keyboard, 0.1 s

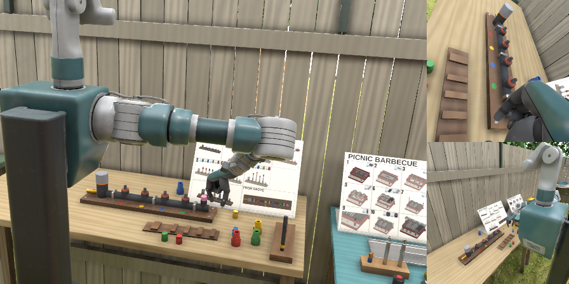R 45 623 1313, 0 100 1, -78 0 62, 17, tips 15 24 124, 15 70 126, 6 43 74, -10 40 66, -21 39 60. Base. Camera 745, 2 30 95, 100 -5 0

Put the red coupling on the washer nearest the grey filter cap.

> d12 f2 s14
